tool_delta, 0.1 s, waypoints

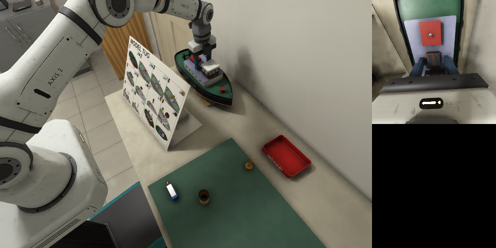R 21 546 703, -1 100 1, 86 0 51, 52. Base. Camera 675, -8 82 57, 99 10 0

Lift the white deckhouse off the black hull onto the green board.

R500500499500500500468 B500500500
